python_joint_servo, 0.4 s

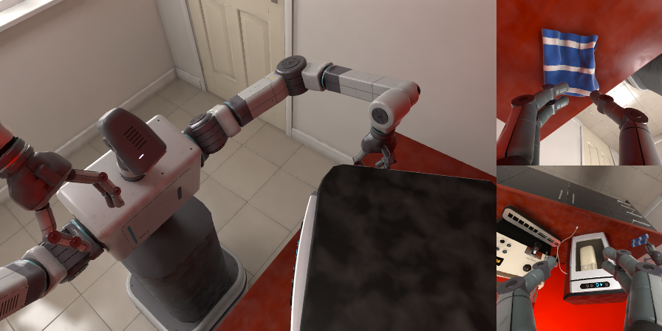R joints 167 45 -63 107 135 -115 -24, 340 -160 1362, 47 17 -87, -34 94 0, 69, tips 0 -44 146, 12 43 146, -12 43 147. L joints 141 77 -108 86 -84 106 -127, 552 498 993, 0 0 -100, -71 -71 0, 31, tips 0 24 145, 12 -23 146, -12 -23 146. Torso joints 127. Camera 763 -191 1868, -46 42 -78, 75 65 -9
right.servo_j([2.917, 0.792, -1.104, 1.873, 2.357, -2.010, -0.427])
right.gripper.move(0.069)
right.move_thumb(0.000, -0.044, 0.146)
right.move_index(0.012, 0.043, 0.146)
right.move_middle(-0.012, 0.043, 0.147)
left.servo_j([2.467, 1.344, -1.885, 1.495, -1.459, 1.847, -2.211])
left.gripper.move(0.031)
left.move_thumb(0.000, 0.024, 0.145)
left.move_index(0.012, -0.023, 0.146)
left.move_middle(-0.012, -0.023, 0.146)
torso.move(0.127)

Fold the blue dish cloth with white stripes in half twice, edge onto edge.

left.servo_j([2.440, 1.363, -1.849, 1.522, -1.468, 1.855, -1.579])
left.gripper.move(0.037)
left.move_thumb(0.000, 0.027, 0.145)
left.move_index(0.012, -0.026, 0.146)
left.move_middle(-0.012, -0.026, 0.146)
